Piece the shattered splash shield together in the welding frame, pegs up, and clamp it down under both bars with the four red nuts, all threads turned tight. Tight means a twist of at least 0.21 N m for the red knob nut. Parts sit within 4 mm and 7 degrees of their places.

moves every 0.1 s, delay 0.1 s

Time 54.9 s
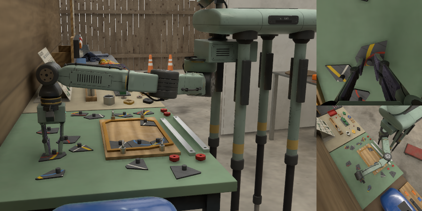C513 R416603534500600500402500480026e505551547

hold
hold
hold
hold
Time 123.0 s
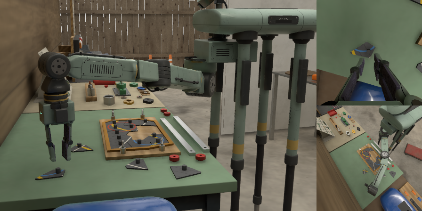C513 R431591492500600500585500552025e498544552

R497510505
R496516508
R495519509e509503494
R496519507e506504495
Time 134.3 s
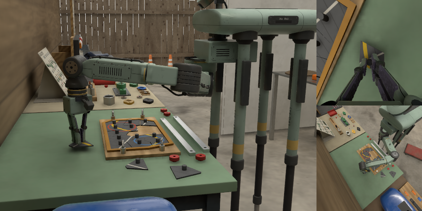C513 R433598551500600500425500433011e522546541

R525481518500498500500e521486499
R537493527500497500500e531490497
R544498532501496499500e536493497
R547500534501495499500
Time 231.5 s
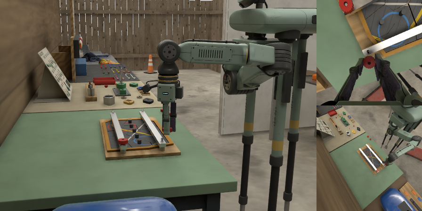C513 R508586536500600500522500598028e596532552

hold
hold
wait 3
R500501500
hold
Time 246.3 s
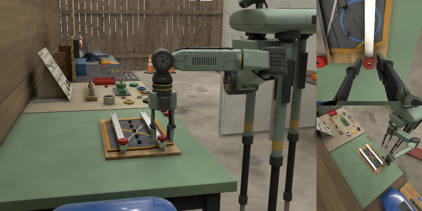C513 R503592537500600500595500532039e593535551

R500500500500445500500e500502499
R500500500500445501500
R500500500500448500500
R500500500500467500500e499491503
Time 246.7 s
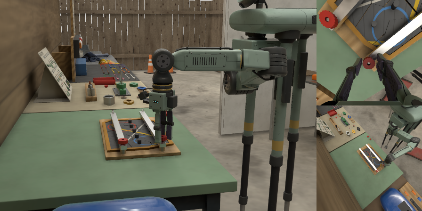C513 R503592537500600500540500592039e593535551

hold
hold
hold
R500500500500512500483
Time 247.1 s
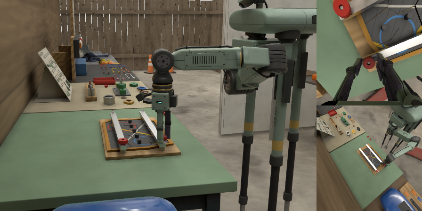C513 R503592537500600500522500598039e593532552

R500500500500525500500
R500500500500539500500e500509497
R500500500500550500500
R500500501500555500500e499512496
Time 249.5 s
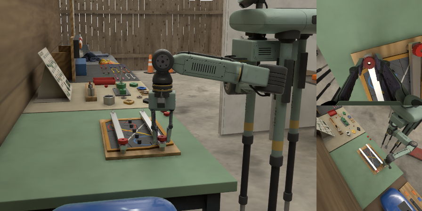C513 R503593537500600500401500517028e592548547

R500500501500556500500e500507499
R500500501500556500500
R500500501500552500500e499505499
R500500501500533500500
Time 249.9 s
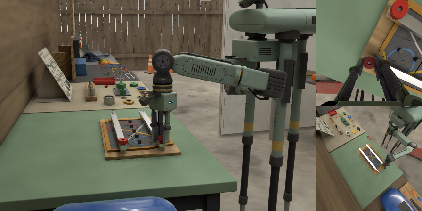C513 R503593537500600500446500584028e591551547

R500500501500512500500
hold
hold
R500500501500488500514
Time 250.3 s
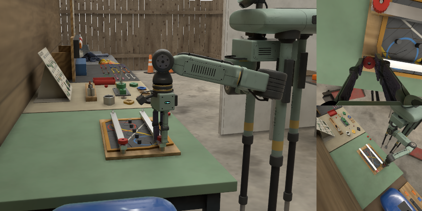C513 R503593537500600500464500593028e591552547

R500500501500475500511
R500500501500461500500e501494501
R500500500500450500500
R501500500500444500500e501493501
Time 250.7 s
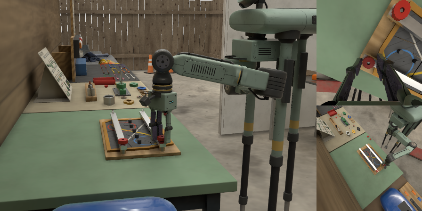C513 R503593537500600500427500568040e591551547

R500500500500444500500e503490502
R500500500500444500500
R500500500500445500500e502491502
R500500500500445500500
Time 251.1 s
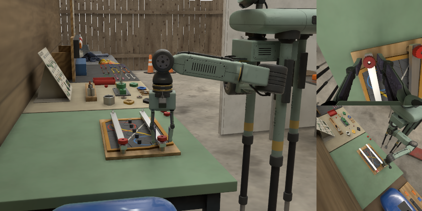C513 R503593537500600500401500490040e592548547

R501500500500446500500e501491502
R500500500500443500500
R500499500500445500500e501488503
R500500500500445500500
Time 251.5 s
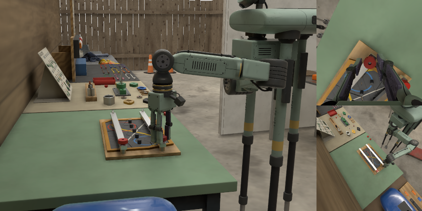C513 R503593537500600500441500420040e592544548

R500500500500444500500e501488503
R500500500500444500500
R499499500500444501500e501488504
R500500500500444501500
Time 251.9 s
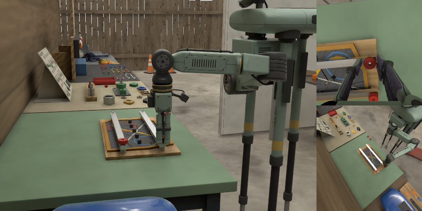C513 R503593537500600500521499402040e592538550

R500500500500445500500e500488504
R500500500500445500500e500499500
R499500500500445501500
R500500500500445501500
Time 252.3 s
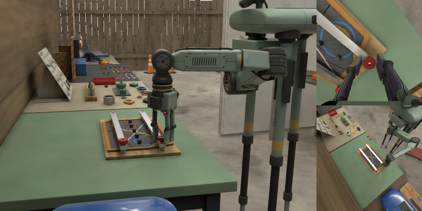C513 R503593537500600500587500451040e593535551

R500500500500445500500e500500500
R500500500501444500500
R500500500501446500500
R500500500500445500500e500503499
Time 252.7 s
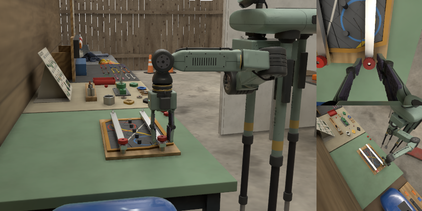C513 R503593537500600500595500532040e593535551

R500500500499444500500
R500500500500445500500e500491503
R500499500500448500500
R500499500500467500500
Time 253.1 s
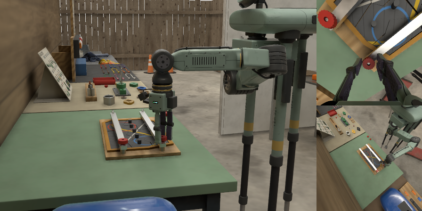C513 R503593537500600500540500592040e592533551

hold
hold
R500500500
R500500500500502500482
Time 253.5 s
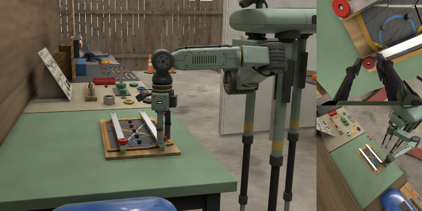C513 R503593537500600500522500598040e592531552

R500500500500511500500
R500500500500524500500e501504499
R500501500500539500500
R500501501500550500500e501512496
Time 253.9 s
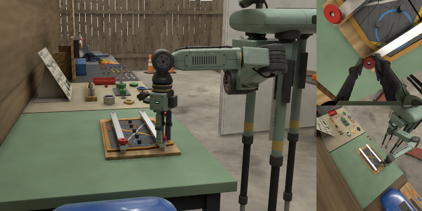C513 R503593537500600500546500589029e592533552

R500501501500554500500
R500501501500556500500e500513496
R500501501500556500490
R500501501500556499500e499510497
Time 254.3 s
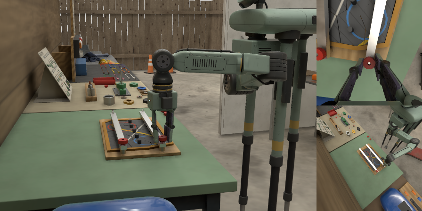C513 R503593537500600499596501527029e593538550

R500501501500557499500
R500501501500556499500e498511497
R500501501500556499500
R500501501500556499500e498509498
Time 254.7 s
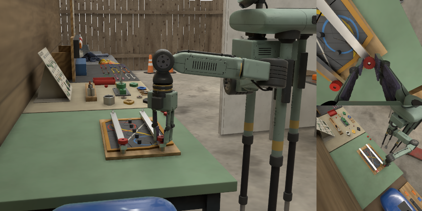C513 R503593537499600500585500447028e593543548

R500501501500557499500
R500501501500556499500e498508498
R500501501500557500500
R500501502500557500500e499506499
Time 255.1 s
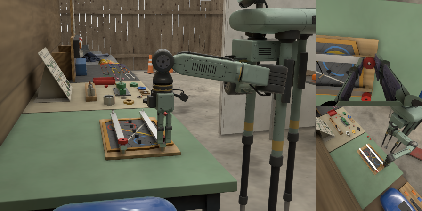C513 R503593537500600500516500401028e592547547

R500501502500556500500
R500501502500556500500e499499500
R500501502500557500500e501493501
R500501502500556500500e502496501
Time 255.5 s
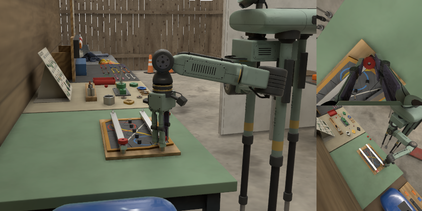C513 R503593537500600500437500422028e592549547

R500501502500556500500
R500501502500555500500e500507499
R500501502500557500500e502495501
R500501502500556500500e501493501
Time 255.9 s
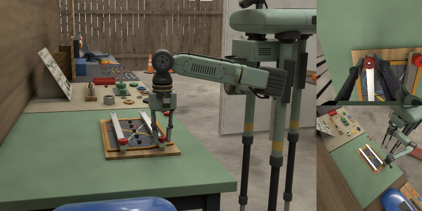C513 R503593537500600500400500496028e591550547

R500501502500555500500e501500500
R500501502500556500500
R500501502500556500500e500507499
R501501502500551500500
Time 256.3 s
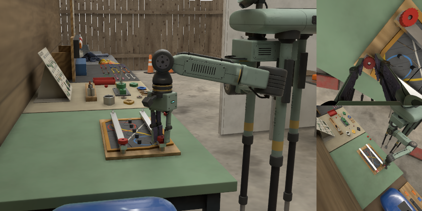C513 R503593537500600500431500572028e591549547

R501501502500532500500
hold
hold
hold
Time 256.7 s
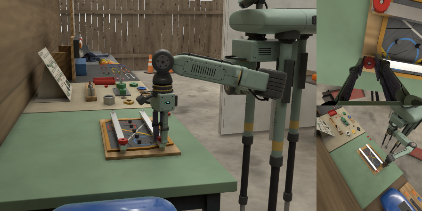C513 R503593537500600500463500593028e591551547

R500500500
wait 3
R500501501500489500515
R501501501500475500511
R501501501500461500500e501494501
R500500500500450500500
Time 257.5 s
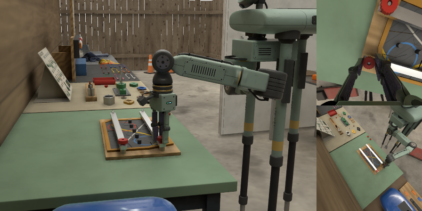C513 R503593537500600500447500585035e591552547

R500500500500445500500e502490502
R500500500500445500500
R500500500500444500500e502490502
R500501500500445500500
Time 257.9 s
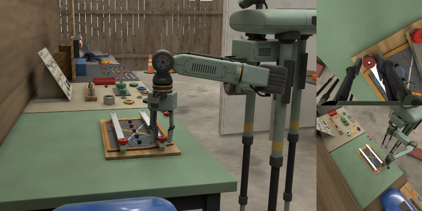C513 R503593537500600500402500522040e592548547

R501500500500445500500e501491502
R500500500500445500500
R500500500500445500500e500490502
R500500500500444500500
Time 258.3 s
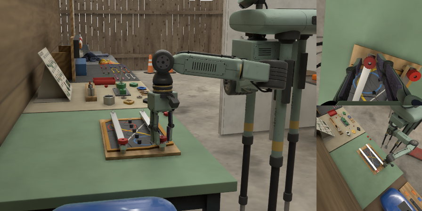C513 R503593537500600500418500442040e592544548

R500500500500444500500e501488503
R499500500500444501500
R499500500500444501500e501487504
R500500500500444500500
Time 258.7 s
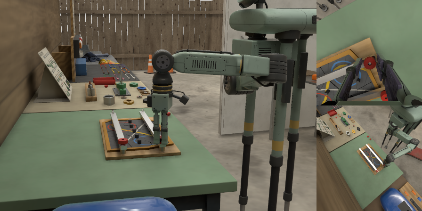C513 R503593537500600500489500401040e593539549

R500500500500445500500e500486505
R500501500500445500500e500497501
R500500500500444500500
R499501500500445501500
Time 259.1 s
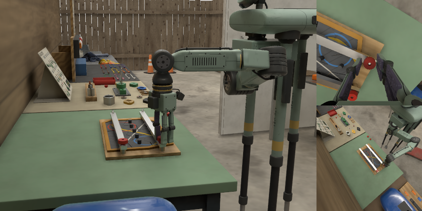C513 R504593537500600499568499426040e593535551

R499501500500445501500e500503499
R500500499500445500500
R500500499500445500500
R500500500500444500500e500503499
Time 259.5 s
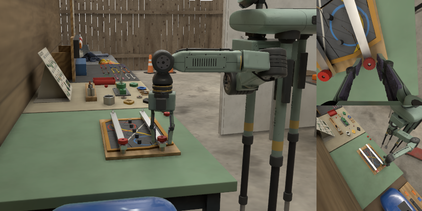C513 R503593537500600500600500501040e593535551

R500500501500444500500
R500500500500444500500
R500500500500445500500e500486505
R500500500500448501500
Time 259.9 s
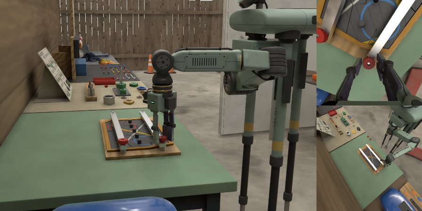C513 R503593537500600500566500575040e592534551

R500500500500468500500
R500500500500488500500
hold
hold
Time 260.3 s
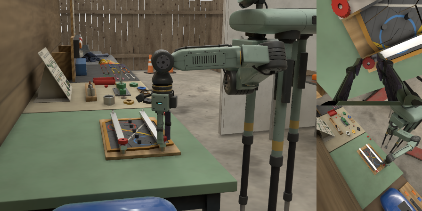C513 R503593537500600500521500598040e592531552

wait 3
R500500499
hold
R500500500
hold
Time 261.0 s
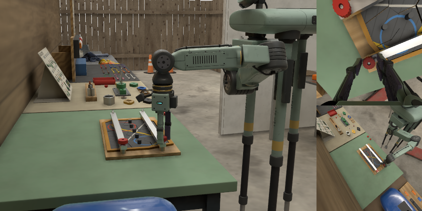C513 R503593537500600500522500598040e592531552

hold
R500500500500512500477
R500500500500526500500e500505498
R500500500500540500500
R500500500500551500500e500512496
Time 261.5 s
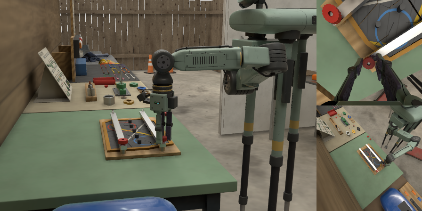C513 R503593537500600500546500589031e593532552

R500500501500556500500
R500500501500557500500e500512496
R500500501500558500500
R500500501500558500500e499512496
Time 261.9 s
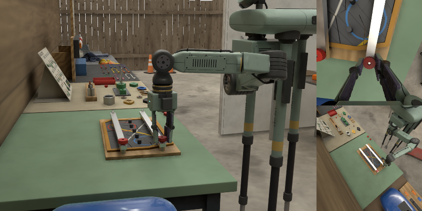C513 R503593537500600500597500525029e593537550

R500500501500558500500
R500500501500557500500e499511497
R500500501500556500500
R500500501500558500500e499509498
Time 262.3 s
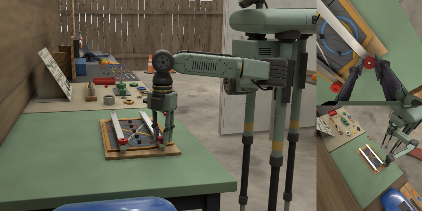C513 R503593537500600500582500442029e592543549

R500500501500557500500
R500500501500557500500e498509498
R501500501500557500500
R501500501499557500500e498509498
